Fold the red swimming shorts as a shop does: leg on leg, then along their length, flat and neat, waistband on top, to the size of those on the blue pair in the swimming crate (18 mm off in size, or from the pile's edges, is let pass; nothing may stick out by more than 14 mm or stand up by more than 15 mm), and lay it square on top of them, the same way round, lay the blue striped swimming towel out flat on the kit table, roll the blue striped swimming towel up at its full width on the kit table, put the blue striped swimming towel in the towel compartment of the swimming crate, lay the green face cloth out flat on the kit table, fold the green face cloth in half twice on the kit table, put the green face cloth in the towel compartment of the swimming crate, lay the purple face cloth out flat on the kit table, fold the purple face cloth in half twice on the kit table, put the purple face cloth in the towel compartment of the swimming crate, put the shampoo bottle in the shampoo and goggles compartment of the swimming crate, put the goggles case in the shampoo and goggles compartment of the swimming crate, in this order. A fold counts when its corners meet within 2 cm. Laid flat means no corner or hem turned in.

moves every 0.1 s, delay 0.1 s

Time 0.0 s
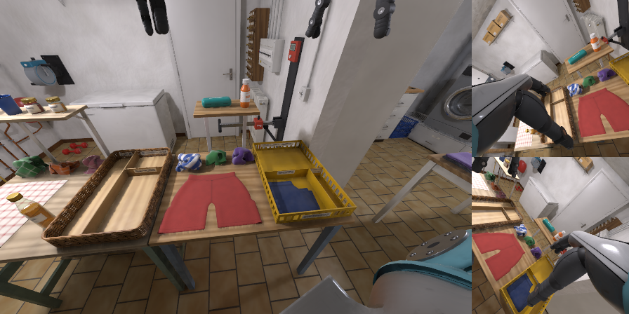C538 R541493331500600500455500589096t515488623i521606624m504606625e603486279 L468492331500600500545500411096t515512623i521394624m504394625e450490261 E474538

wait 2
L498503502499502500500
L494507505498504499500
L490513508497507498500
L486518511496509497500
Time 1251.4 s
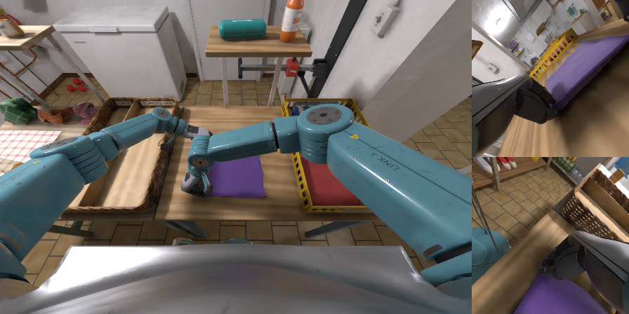C557 R469634300534594492406534496001t514537625i521552626m504555626e543556304 L470635354531595506405531501001t515461624i521444625m504445625e412567294 E500557

R497500499500501503500t502495499i500512496m500506500e505508498 L496500501499500502500t500509500i500491500m500492500
R496499500500501503500t500497500i500504499m500502500e504508498 L496499501t500503500i500497500m500498500
R497500499500500503500t500492500i500506500m500507500e504509497 L496499500500500502500t500507500i500494500m500493500
R498499499500500504500t499495500i500502502m500505500e506508498 L496498500t500503500i500498500m500497500
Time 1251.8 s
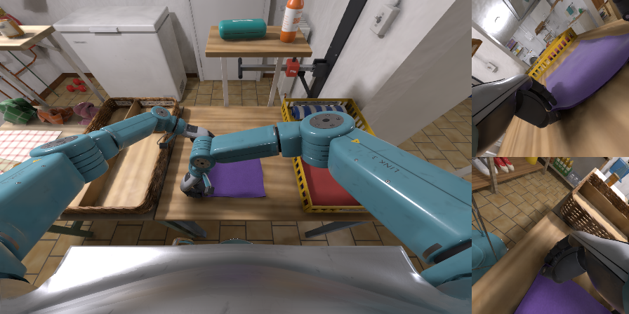C557 R468634300530595491405530497011t516535624i521562624m504559625e544559303 L468635355529596505404529501015t515468624i521438625m504439625e412567295 E500557

R499495499500500505500t500491500i500507501m500510500e510507499 L497494500500500503500t500508500i500493500m500492500
R501489500500501506500t500497500i500502500m500504500e515505500 L499490500500500504500t500502500i500498500m500497500
R502483501500501507500t500493500i500506500m500507500 L500484500500500505500t500507500i500493500m500493500
R503481500500501507500t500497500i500502500m500502500 L500482500500499504500t500502500i500498500m500498500
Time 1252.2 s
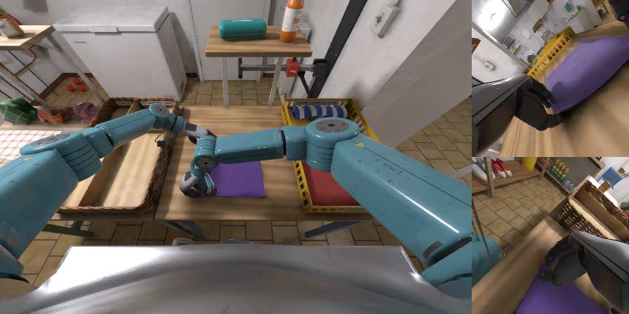C557 R467632300523597491403523497025t515527624i521567625m504567625e549562302 L467632355525597505403525501027t515474624i521432625m504432625e410564295 E500557

R505482501501503506500t500492500i500507500m500507500 L498483499499496503500t500507500i500493500m500493500
R508484501501506505500t500497500i500503500m500502500 L496485498498492502500t500503500i500498500m500498500
R513485502501507504500t500495500i500505500m500504500 L495485497498491500500t500505500i500495500m500496500
R518485503501507504500 L493485496499491500500i500498500
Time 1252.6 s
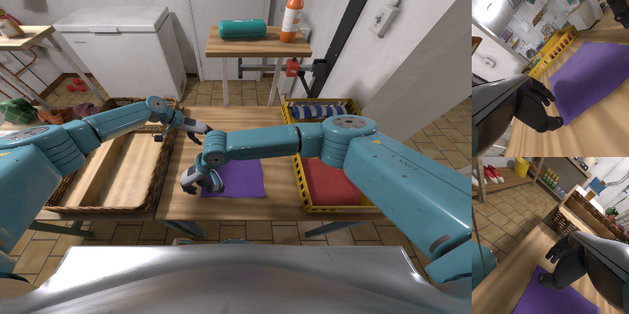C557 R470624300513599491401513504037t515521624i521573625m504573625e560560304 L466625354519598505402520493038t515480624i521427625m504426625e401558293 E500557

R522486503501508504500i500503500m500503500 L491486495499491500500t500503500i500497500m500497500e479486492
R525487504501508505500t500498500m500502500 L490487494498491501500
R527488504502507505500 L491489493498491501500
R527489504502507504500t500498500i500501500m500501500 L492489493498490500500t500501500
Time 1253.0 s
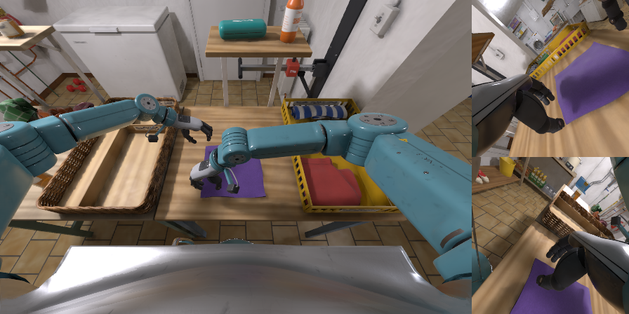C557 R479617302505600492401506515043t515518624i521576625m504576625e574559303 L462619352518598506404518479044t515483624i521424625m504423625e393552290 E500557

R526492504501507504500m500501500 L493490493498490500500
R525493505501508504500 L494492492498491500500
R523495505501510503500 L496494492499490500500
R522496505501512503500e525499489 L497495491499489499500
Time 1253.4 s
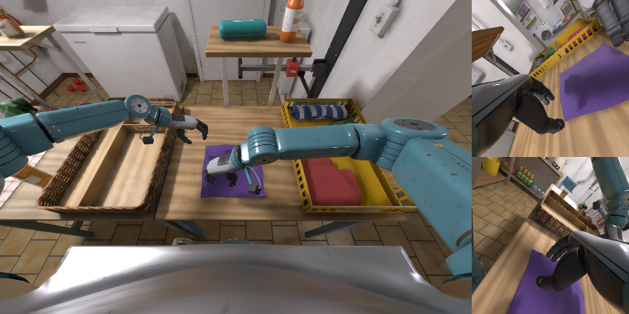C557 R488614304499600494403500525045t515517624i521577625m504577625e585559300 L459615349517598506407518467045t515483624i521423625m504423625e388549287 E500557

R522496505500512503500e525500488 L498495490499488498500
R524496505500513502500e525501486 L498496489499488498500
R525496506501513502500 L498496488499489498500
R525496507501513502500 L498495487499489498500e493478496
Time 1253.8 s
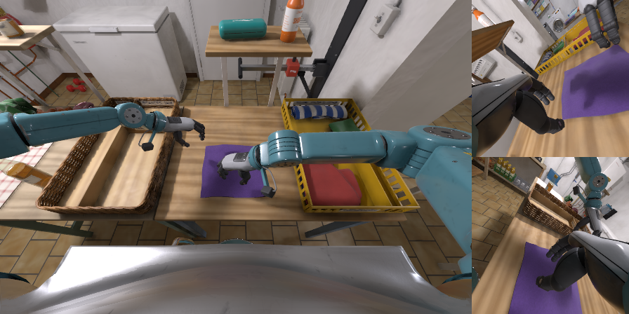C557 R498612306494600496409496542045t515517624i521577625m504577625e596559294 L458613345517598508415519451045t515483624i521423625m504423625e383543283 E500557

R525497507501513503500 L499496485498488498500e494481496
R525497507501513503500 L500496483498488498500e491494490
R526498507501513502500 L500497483498488498500
R525497507501513502500 L498496484499488498500
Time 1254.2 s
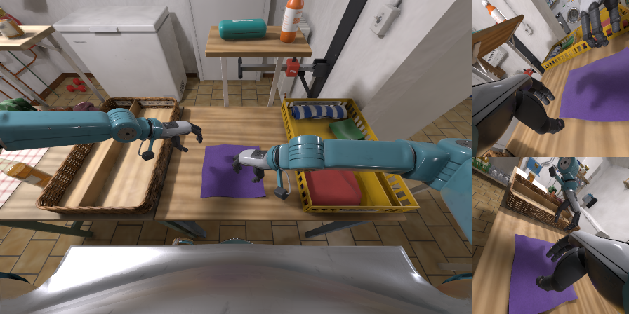C557 R508611309489599499419492558045t515517624i521577625m504577625e606560287 L458612339519598509425520437045t515483624i521423625m504423625e380537280 E500557

R525497507501512502500 L498496485499488498500
R525498507501512503500 L499496485499488498500
R524498508501513503500 L499497485499488498500
R523498507501513502500 L498498484499488498500
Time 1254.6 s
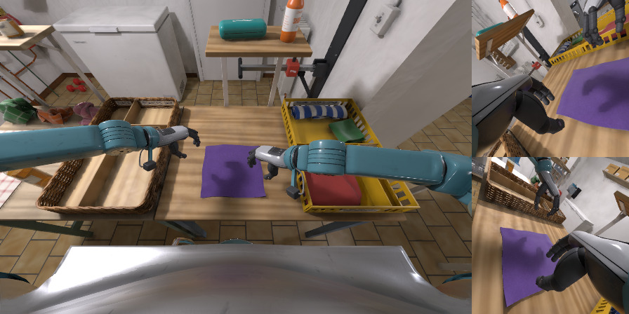C557 R519609313486599503432488572045t515516624i521577625m504577625e614559278 L457610332520597511437521425045t515483624i521423625m504423625e375544272 E500557

R522498507500513502500 L499498485499488498500
R521499507501513503500 L499498486499488498500
R519499506501513503500 L500498487499488499500
R518499505501513502500 L499498487499489499500
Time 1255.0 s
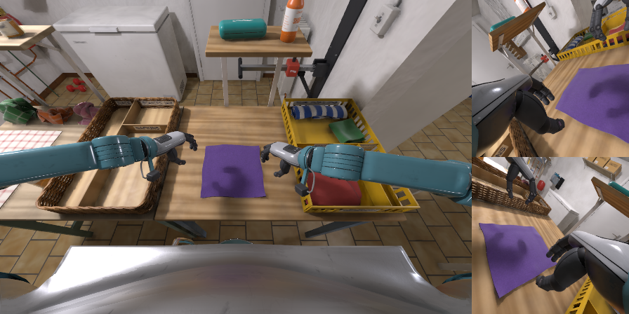C557 R528608316482598507447485584045t515516624i521577625m504577625e620558271 L457609326521597513452522415045t515483624i521423625m504423625e373548266 E500557

R516499505501513502500 L500498488499489498500
R514499504501513502500 L500499490499488498500
R511499504501513503500 L500499492499488498500
R509500503501513503500e501502496 L500499493499488498500
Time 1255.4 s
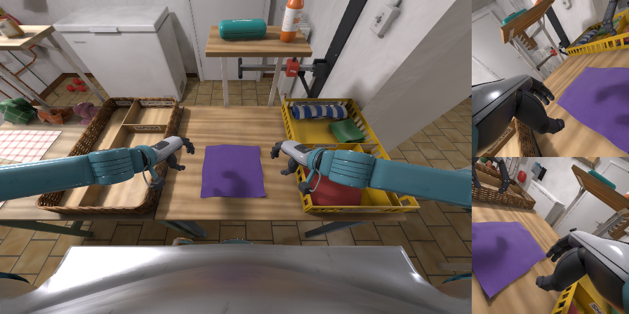C557 R535608318481597511465482592045t515516624i521577625m504577625e623558266 L457608321520597515468521408045t515483624i521423625m504423625e373551263 E500557

R506500502501513502500 L500499495499488498500
R504499501501512502500 L500500497499489499500
R502500500500508502500 L500500499500494499500
L500501499500498500500
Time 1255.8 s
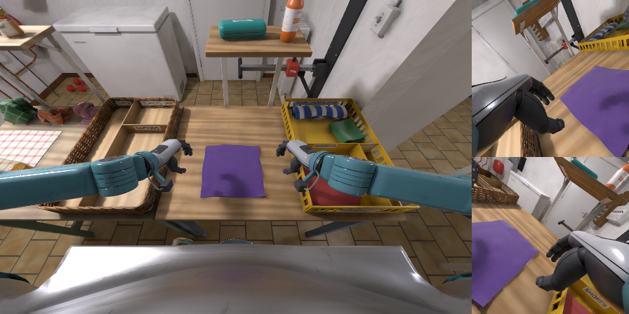C557 R538608319479596516483480597045t515516624i521577625m504577625e622560265 L457607319520596518486521403045t515483624i521423625m504423625e374555264 E500557

hold
L500500500
hold
hold
R486507504498499497500i500501500m500501500 L512507505498501502500t500501500i500499500m500499500
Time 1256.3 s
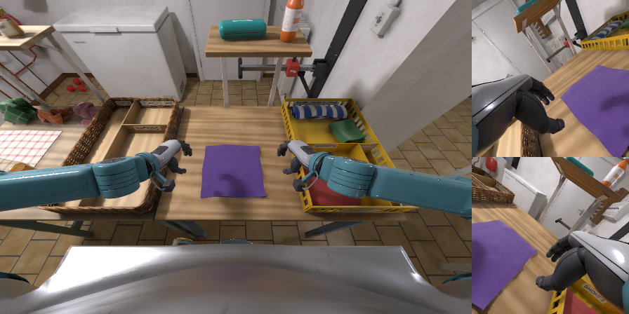C557 R538608319479596517486480597045t515516624i521577625m504577625e622561265 L457608319520596518487521403045t515483624i521423625m504423625e374555264 E500557

R474515508497498495500t500499500i500502500 L523515509496502504500t500502500i500498500m500498500e522514529
R470519511496497494500m500501500 L527519511496502506500e527516532
R472518510496498494500t500498500m500501500 L525518509496502506500e527514527
R475517507496498494500m500501500 L523517507496503506500e526512523
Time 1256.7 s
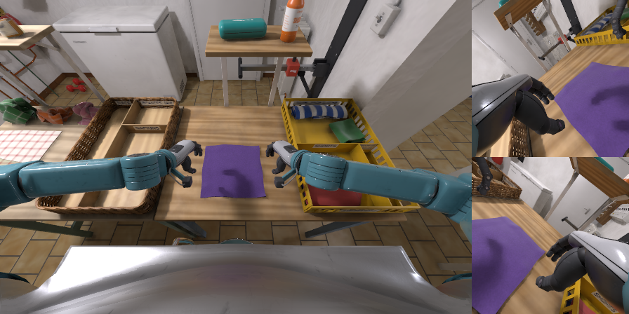C557 R529614322485598512482486597047t515516624i521578625m504578625e613567273 L465614322514598513484515402048t515485624i521422625m504421625e381560273 E500557

R478517507496497494500i500501500m500501500 L520518507496503506500t501501500i500499500m500499500
R482518507496497495500m500501500 L516518507496502506500
R485517505496498495500t500499500i500501500m500501500 L513517505496502505500t500502500i500498500m500499500
R489517503496498494500i500501500m500501500 L509517503496502505500m500499500
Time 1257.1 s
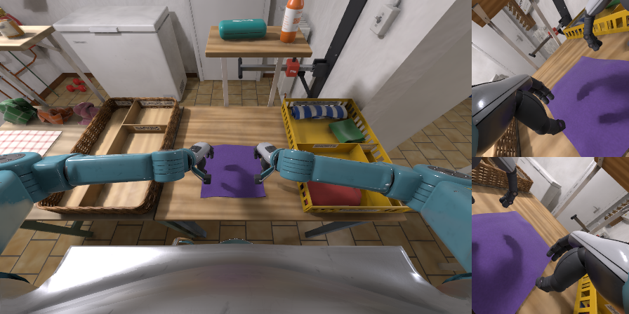C557 R520622325493600505478493597050t515515624i521579625m504579625e602573281 L473622325506600506479507402049t515485624i521421625m504421625e392565282 E500557

R493517502497498495500 L506518502496502505500t500501500
R497519502498498497500e493503504 L503519502498502503500
R499519500e496504500 L501519500
R500517500500500500500e498505497 L500517500500500500500
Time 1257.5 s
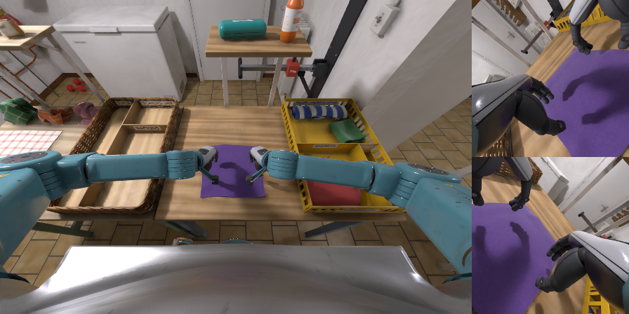C557 R518630325500600501475499597051t515514624i521580625m504580625e596575284 L475630325500600502476502403052t515486624i521420625m504420625e398568285 E500557

R500515500e498505496 L500515500
R500513500 L500513500
R500510499 L500510500
R500507499 L500506500
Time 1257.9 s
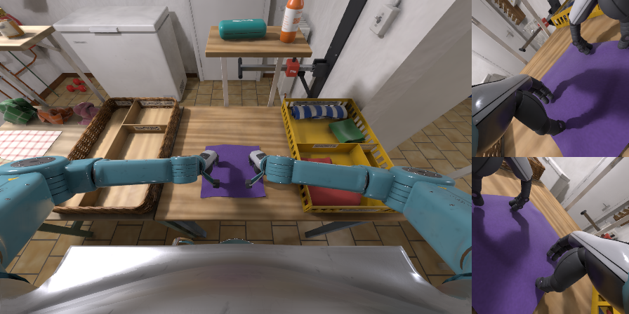C557 R518636325499600501475499597051t515514624i521580625m504580625e595577282 L475636326501600501476502403052t515486624i521420625m504420625e399571284 E500557

R500504500 L500504500
R500503500
hold
R500502498 L500502498
R500502495t501499501 L500502496
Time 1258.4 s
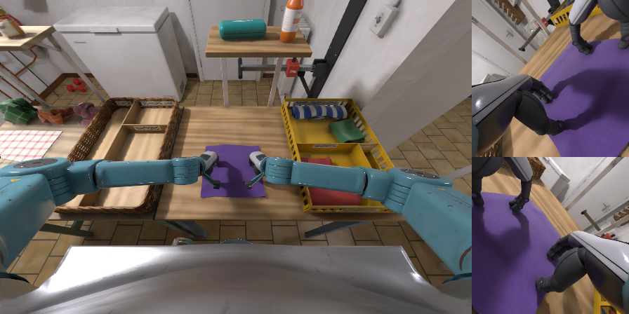C557 R518637326499600501475498597051t515514624i521580625m504580625e595578282 L475637326501600502476502403052t515487624i521420625m504420625e399571284 E500557

R500502491 L499502492
R501502487 L499502488e498500498
R501502484 L499502484
R500502482 L500502482
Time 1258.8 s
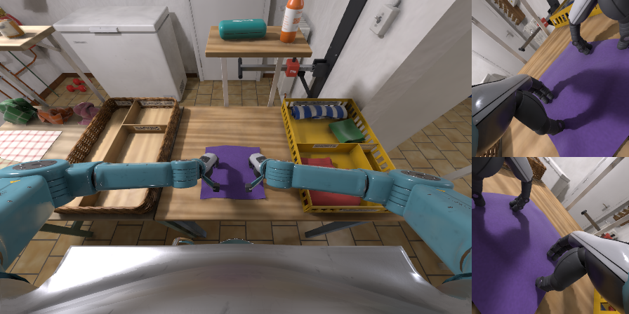C557 R518636323499600502475498597050t515515625i521580625m504580625e595578281 L475637323501600502476502403050t515485624i521420625m504420625e398571283 E500557

R500502480t501497500 L500502480t501502500
R501503478m501501500 L500502479t501503501
R501502477t501497500m501501501e503504493 L499502478
R500502476t501497500e503504494 L499502477t501503501
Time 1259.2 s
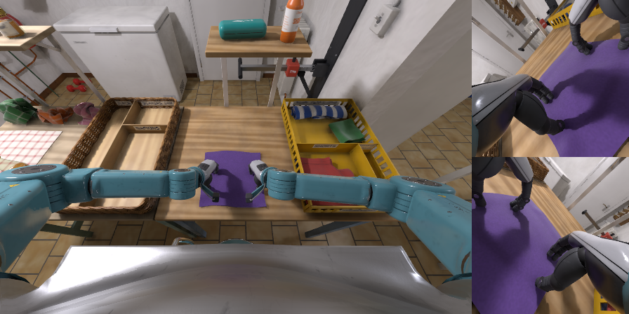C557 R518637315499600502475498597051t515514625i521580625m504580625e597580278 L475637315501600502476502403051t515485624i521420625m504420625e397573280 E500557

R500502476 L499502477t501503500
R500502477t501497500m500499500 L500502478
R501502478 L500502479t501504500e500504495
R501502480 L500502481
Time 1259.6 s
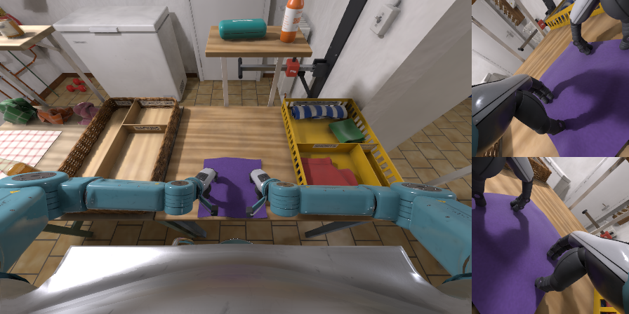C557 R518636306499600502475498597052t515513624i521580625m505582626e598582275 L475636306501600502476502403051t515486625i521420625m504420625e396575277 E500557

R500502483m499499500 L500502484
R500502486t500497500i500501500 L499502486t501503500
R500502489 L499502489
R501502492 L500502493
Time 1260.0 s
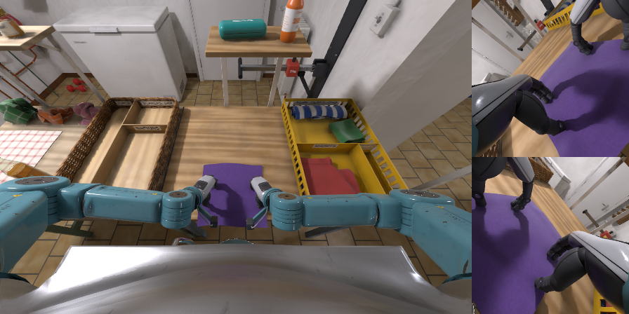C557 R518636299499600502475498597053t516513624i521580625m504581626e598584272 L475636300501600502476502403052t515487625i521420625m504420625e396577275 E500557

R501502496m500499499 L500502496
R501501499 L500501498m500499500
R501495499t500498500 L500495498
R501488500 L499488499501500500500i500499500
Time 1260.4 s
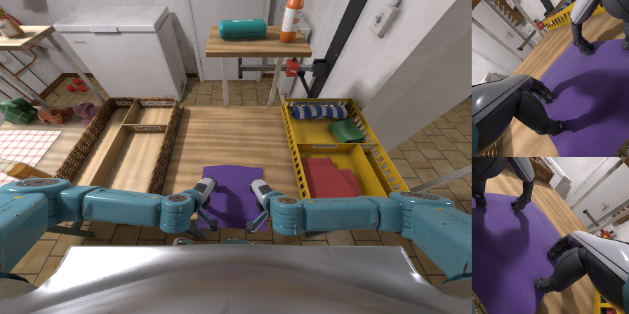C557 R518636297499600501475499597053t515512624i521581625m504580625e598584272 L475636298501600502476502403053t515488624i521420625m504420625e396577275 E500557

R503482503504502502500m500501500e505495502 L497482502504498498500t500501500
R507480506508504505500t500501500i500501500e510494498 L494480505507496495500t499499500m500499500
R510480510509505506500e514493495 L490480508509495494500
R511481512509505506500m500502500e514493493 L488481510510495494500i500499500
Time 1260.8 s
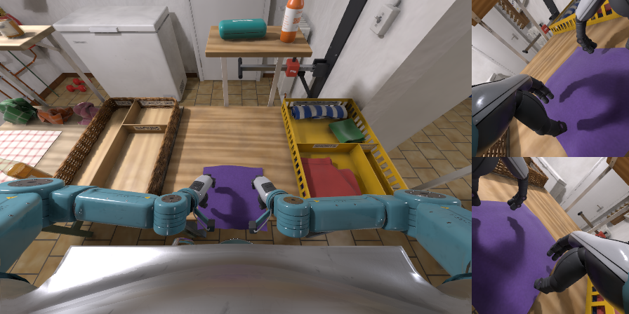C557 R519630298496600507478493597055t515511624i521581625m504581625e600582272 L474630299504600507479508402055t516489625i521419625m504419625e393576274 E500557

R510485511509506506500e512494492 L489485510510494494500
R509490508509505505500m500501501 L492490507509495495500
R505495504506503503500 L496495503505497497500
hold
